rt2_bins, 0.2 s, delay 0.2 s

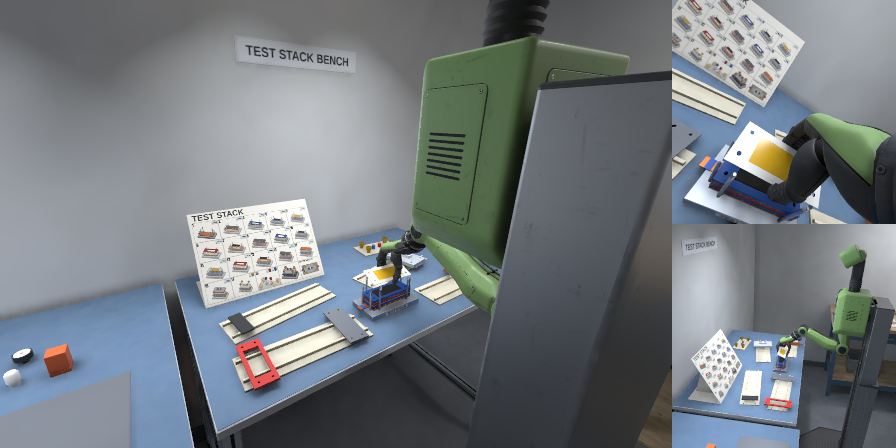R 442 -150 111, 10 1 -99, 99 -1 10, 44, tips 15 15 125, 24 76 126, 7 72 125, -10 41 65. Base. Camera -228 378 559, 84 -43 -32, -46 -89 1

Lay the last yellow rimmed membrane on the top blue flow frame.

0 128 128 119 128 128 128 147 128 128 128 128 128 128 128 128 128 128 128 128 128 128 128
